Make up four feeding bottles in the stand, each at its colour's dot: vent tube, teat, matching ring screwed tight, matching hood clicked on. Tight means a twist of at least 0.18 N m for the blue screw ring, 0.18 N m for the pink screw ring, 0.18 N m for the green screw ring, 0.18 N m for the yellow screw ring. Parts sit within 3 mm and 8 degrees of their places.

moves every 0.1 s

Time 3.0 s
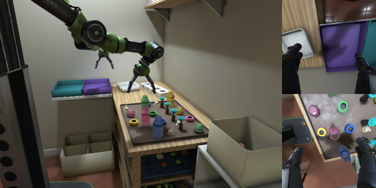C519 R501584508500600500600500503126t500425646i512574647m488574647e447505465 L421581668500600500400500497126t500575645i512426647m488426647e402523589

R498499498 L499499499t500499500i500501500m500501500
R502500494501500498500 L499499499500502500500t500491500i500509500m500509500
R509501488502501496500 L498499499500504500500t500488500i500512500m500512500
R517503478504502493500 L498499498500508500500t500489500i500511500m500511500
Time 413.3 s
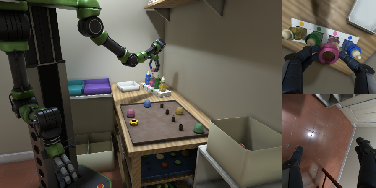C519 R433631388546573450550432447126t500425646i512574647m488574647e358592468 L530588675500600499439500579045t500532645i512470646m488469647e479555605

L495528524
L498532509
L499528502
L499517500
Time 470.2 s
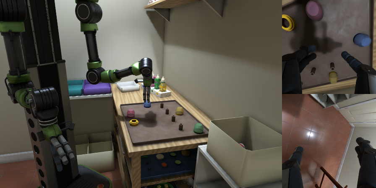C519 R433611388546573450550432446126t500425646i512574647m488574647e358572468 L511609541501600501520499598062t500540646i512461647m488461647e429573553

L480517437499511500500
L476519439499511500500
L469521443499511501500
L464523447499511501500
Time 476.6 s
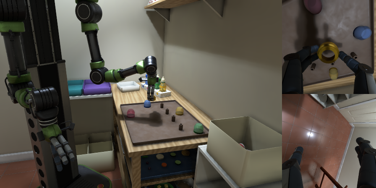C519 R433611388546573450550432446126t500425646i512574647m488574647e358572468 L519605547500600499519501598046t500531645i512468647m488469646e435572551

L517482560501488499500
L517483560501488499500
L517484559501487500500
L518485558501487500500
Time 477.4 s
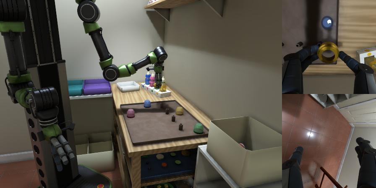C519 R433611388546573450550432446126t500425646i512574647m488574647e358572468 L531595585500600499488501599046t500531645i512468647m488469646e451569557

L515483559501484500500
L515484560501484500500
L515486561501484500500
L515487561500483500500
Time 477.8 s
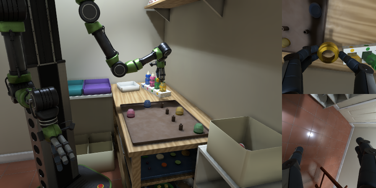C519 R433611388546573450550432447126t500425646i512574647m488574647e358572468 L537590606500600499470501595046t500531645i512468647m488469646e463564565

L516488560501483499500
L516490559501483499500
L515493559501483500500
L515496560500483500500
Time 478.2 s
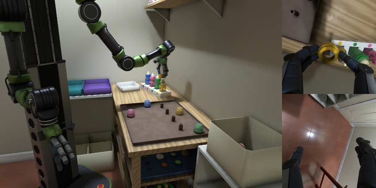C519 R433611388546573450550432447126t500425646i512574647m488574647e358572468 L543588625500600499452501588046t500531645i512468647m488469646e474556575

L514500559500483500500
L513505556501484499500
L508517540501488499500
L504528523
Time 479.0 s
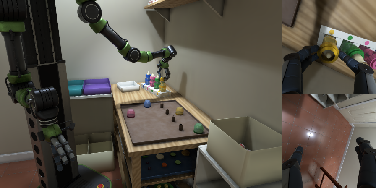C519 R433611388546573450550432446126t500425646i512574647m488574647e358572468 L548600644500600499437501578046t500531645i512468647m488469646e484543588

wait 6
L498498499
hold
Lt500489498i500511497m500510498
hold
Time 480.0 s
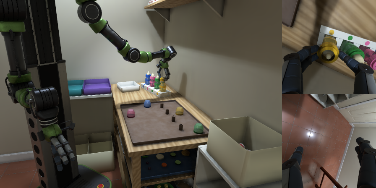C519 R433611388546573450550432447126t500425646i512574647m488574647e358572468 L548600644500600500437501578046t500531645i512468647m488469646e483544588

hold
L498499499
L497499498502500498500
L496500498503500497500
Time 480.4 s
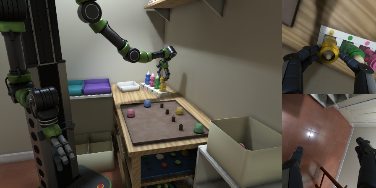C519 R433611388546573450550432447126t500425646i512574647m488574647e358572468 L548600643501600500437501578046t500532645i512469646m488469646e483544587

L495500498504500495500
L496500498
L496501498502500497500
L498501499502500498500
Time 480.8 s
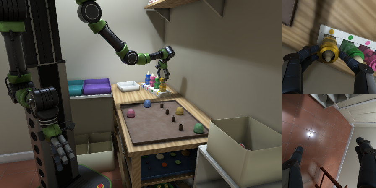C519 R433611388546573450550432446126t500425646i512574647m488574647e358572468 L547600643505600503437501578046t500532645i512469646m488469646e480548585

hold
L499501500
L500500501
L500500501
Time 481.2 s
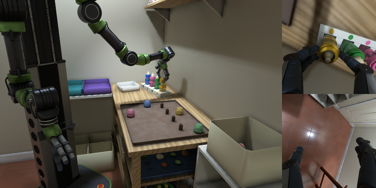C519 R433611388546573450550432447126t500425646i512574647m488574647e358572468 L547601643506600505437500578046t500532645i512469646m488469646e479549585

L500500502
L500500501499500500500
L500500501498500501500
L500500500498500503500
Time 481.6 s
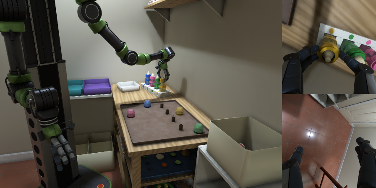C519 R433611388546573450550432447126t500425646i512574647m488574647e358572468 L547601644506600504437501578046t500532645i512469646m488469646e480548586

L500500500498500504500
L500500500497500504500
L499500500497500504500
L499500500
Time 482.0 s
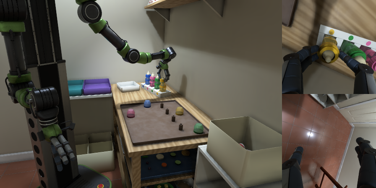C519 R433611388546573450550432447126t500425646i512574647m488574647e358572468 L548602644501600501437500578046t500532645i512469646m488469646e483545587

L498500500498500502500
L498501500
L498500500
hold
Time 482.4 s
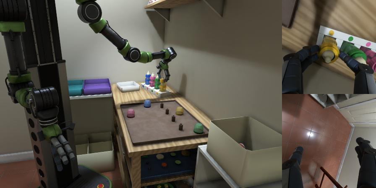C519 R433611388546573450550432447126t500425646i512574647m488574647e358572468 L548603644499600499437500578046t500532645i512469646m488469646e484543588

L499500499
L499501499
hold
L499500500
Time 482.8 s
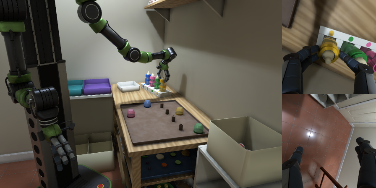C519 R433611388546573450550432447126t500425646i512574647m488574647e358572468 L548603644499600499437500578046t500532645i512469646m488469646e484543588

L499501500
hold
hold
L498501500
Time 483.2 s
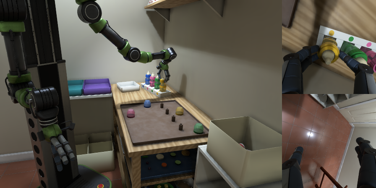C519 R433611388546573450550432447126t500425646i512574647m488574647e358572468 L548603644499600499437500578045t500532645i512469646m488469646e484543588

hold
L498502499
L499497500
hold
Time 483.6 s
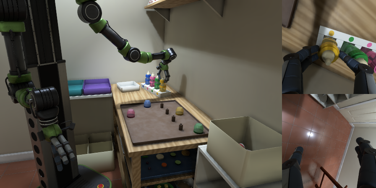C519 R433611388546573450550432447126t500425646i512574647m488574647e358572468 L548604644499600499437500578046t500532645i512469646m488469646e484543588

hold
hold
hold
hold
L499499499500504500500
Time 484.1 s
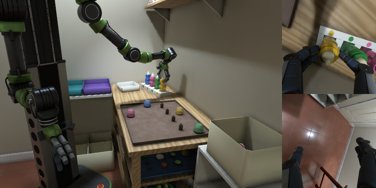C519 R433611388546573450550432447126t500425646i512574647m488574647e358572468 L548603644499600499437500578046t500532645i512469646m488469646e484543588

L499500499500511500500
L499501499500518500500
L498502500500523500500
L498502500501524499500
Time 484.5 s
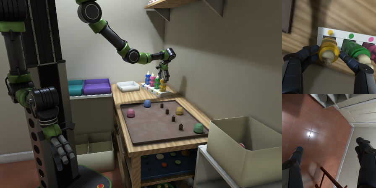C519 R433611388546573450550432447126t500425646i512574647m488574647e358572468 L548604644499600499451500587046t500532645i512469646m488469646e482546587

L499502500501525499500
L498502500500525500500
L498502500500525500500
L499502500500524500500
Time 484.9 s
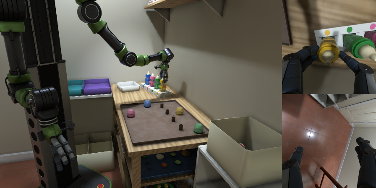C519 R433611388546573450550432446126t500425646i512574647m488574647e358572468 L548604644499600500478500597046t500532645i512469646m488469646e477550584

L499501500500524500500
L499501500500524500500
L498501500500525500500
L498501500500525499500
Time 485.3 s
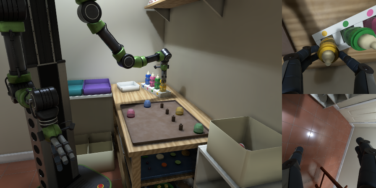C519 R433611388546573450550432447126t500425646i512574647m488574647e358572468 L548604644499600500505500600046t500532645i512469646m488469646e473554583

L498501500500525499500
L498501500500524499500
L499501500500524500500
L499501500500525500500
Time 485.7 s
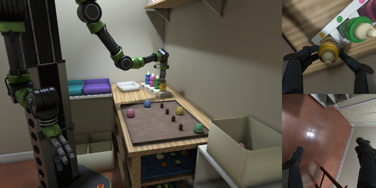C519 R433611388546573450550432446126t500425646i512574647m488574647e358572468 L548604644499600500533500594046t500532645i512469646m488469646e469556582

L499502500500525500500
L498501500500525500500
L498501500500524500500
L499501500500520500500
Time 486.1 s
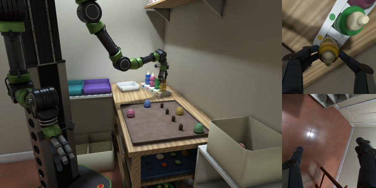C519 R433611388546573450550432446126t500425646i512574647m488574647e358572468 L548604644499600501556500583046t500532645i512469646m488469646e467558582

hold
L498501500499506499500
L498501500
hold
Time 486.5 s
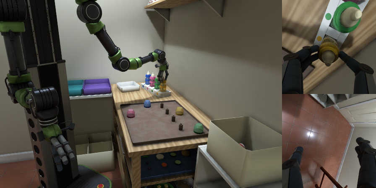C519 R433611388546573450550432446126t500425646i512574647m488574647e358572468 L548604644500600501567500574046t500532645i512469646m488469646e465558582

L499501500500500500500
L499499500
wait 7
Li500509499
L498500500t500495499i500504499m500504499
L498501500500498500500t500501500i500499500m500499500
L498502500500492500500t500502500i500499500m500498500
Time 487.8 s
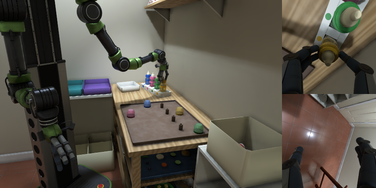C519 R433611388546573450550432447126t500425646i512574647m488574647e358572468 L548604644500600501567500574047t500532645i512468646m488468646e465558582

L498502499500485500500t500503500i500497500m500497500
L499501499500479500500t500504500i500496500m500496500
L499499500500477500500t500506500i500494500m500494500
L499498500501476500500i500496500
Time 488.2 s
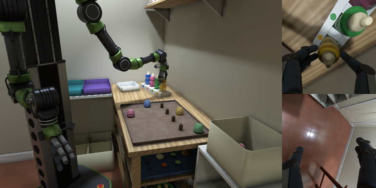C519 R433611388546573450550432447126t500425646i512574647m488574647e358572468 L548605644499600500550500586055t500537645i512464646m488465646e467558582

L498499500501476500500
L498499499501476500500t500501500
L498499500500476499500
L498499500500476500500
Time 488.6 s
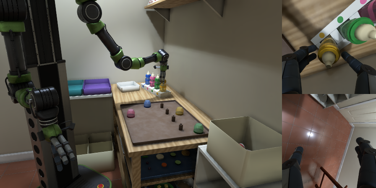C519 R433611388546573450550432447126t500425646i512574647m488574647e358572468 L548605644500600500525500597061t500540645i512462646m488462646e470556582

L498499500500477500500
L498499500500477500500
L499498500500477500500
L499499500500476500500
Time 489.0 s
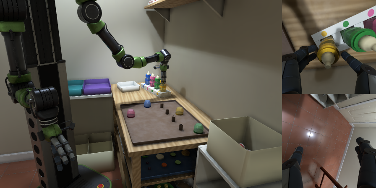C519 R433611388546573450550432447126t500425646i512574647m488574647e358572468 L548605644500600500498500600061t500540645i512462646m488461646e473554583

L499499500500476500500
L498499500501476500500
L498499499500476500500
L498499499500476500500
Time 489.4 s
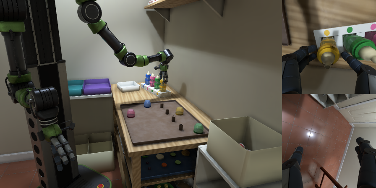C519 R433611388546573450550432447126t500425646i512574647m488574647e358572468 L548605644500600500470500595061t500540645i512462646m488461646e477550584

L498499499500476500500
L498498500500477500500
L498499500500477500500
L499498500500476500500
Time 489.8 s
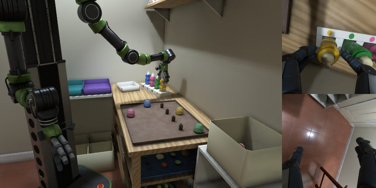C519 R433611388546573450550432447126t500425646i512574647m488574647e358572468 L547605644500600500446500584061t500540645i512462646m488461646e482546587

L499499500500476500500
L499498500500476500500
L498498499500476500500
L498498499500476500500
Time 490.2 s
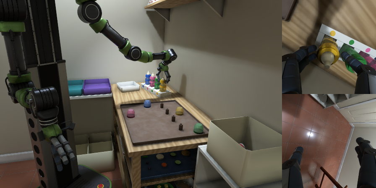C519 R433611388546573450550432447126t500425646i512574647m488574647e358572468 L547606644500600500424500566061t500540645i512462646m488461646e486540590

L498498499500476500500
L498498500500477500500
L498499500499478501500
L498498500499484500500
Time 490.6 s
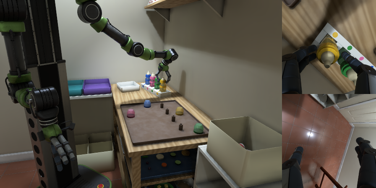C519 R433611388546573450550432447126t500425646i512574647m488574647e358572468 L547606644500600501410500543061t500540645i512462646m488461646e490534593

L498498499
L498498499500497500500
hold
hold
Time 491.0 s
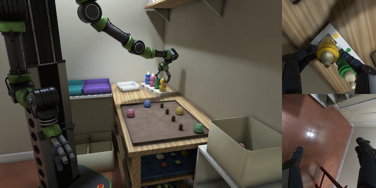C519 R433611388546573450550432447126t500425646i512574647m488574647e358572468 L547605644500600500407500536061t500540645i512462646m488461646e491531594

hold
Lt500495500i500505500m500505500
hold
L499499500500501500500t500495500
L499499500500502500500t500495500i500504500m500505500
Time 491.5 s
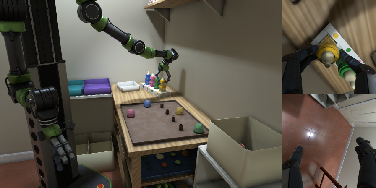C519 R433611388546573450550432447126t500425646i512574647m488574647e358572468 L547605644499600500407499536053t500535645i512466646m488465646e491531594

L499499499500508500500t500495500i500504500
L498499499500515500500t500495500i500504500m500505500
L498499499500521500500t500499500i500500501m500500501
L498499500500523500500t500496499i500502500m500503500
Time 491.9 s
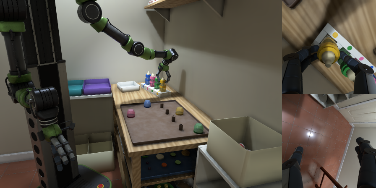C519 R433611388546573450550432447126t500425646i512574647m488574647e358572468 L548605644499600500413499549048t500532646i512467646m488467647e490535592

L498499500500524500500t500492498i500506499m500506499
L498499500501524500500t500490497i500508498m500509498
L498499500501524499500t500491498
L498499500501524499500t500491498i500509498m500509498
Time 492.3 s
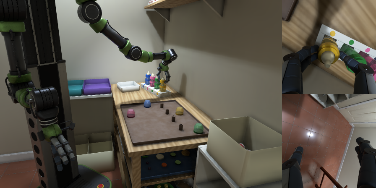C519 R433611388546573450550432447126t500425646i512574647m488574647e358572468 L547605644499600500429499571046t500531645i512468646m488467646e485541589

L498499500500524500500i500508499
L498499500500524500500
L499499500500524500500
L499499500501524500500
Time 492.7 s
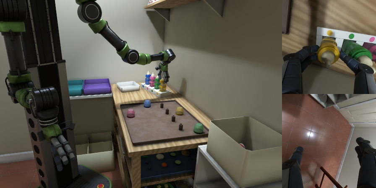C519 R433611388546573450550432447126t500425646i512574647m488574647e358572468 L547605644500600500451500587046t500531645i512468646m488467646e481547586

L499499500501524500500
L498499500501524500500
L498499501500524499500
L498499501500524499500
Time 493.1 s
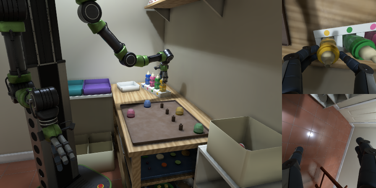C519 R433611388546573450550432447126t500425646i512574647m488574647e358572468 L548606644500600500477499597046t500531645i512468646m488467646e476551584

L498499501500524500500
L499499500501524500500
L499500500501524500500
L499500500501524499500
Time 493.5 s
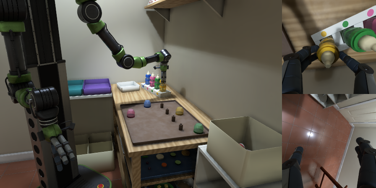C519 R433611388546573450550432447126t500425646i512574647m488574647e358572468 L548606644500600501502499600046t500531645i512468646m488467646e472554583

L499500500500524499500
L499500500500524500500
L499500500500523500500
L499500500500523500500
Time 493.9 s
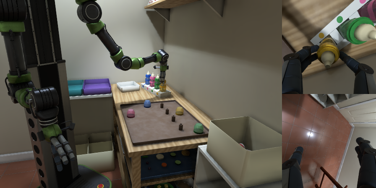C519 R433611388546573450550432447126t500425646i512574647m488574647e358572468 L548606644500600501532499595046t500531645i512468646m488467646e469557582

L499500500500524499500
L499500500500524499500
L499499500500524499500
L499499500500523500500
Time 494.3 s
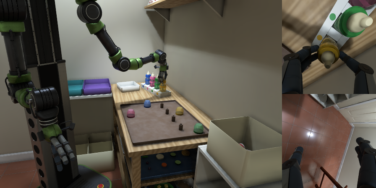C519 R433611388546573450550432447126t500425646i512574647m488574647e358572468 L548606644500600501557499582046t500531645i512468646m488467646e466558582

L499499500501516500500
hold
L499499500500503499500
hold
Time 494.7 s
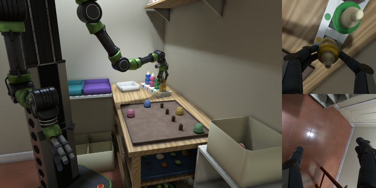C519 R433611388546573450550432447126t500425646i512574647m488574647e358572468 L548606644500600501568499574046t500531645i512468646m488467646e465559582

hold
hold
Lt500496499i500504499m500505499
L499500500500498500500t500499500i500501500m500501500
L499499500500492500500t500501500i500498500m500498500
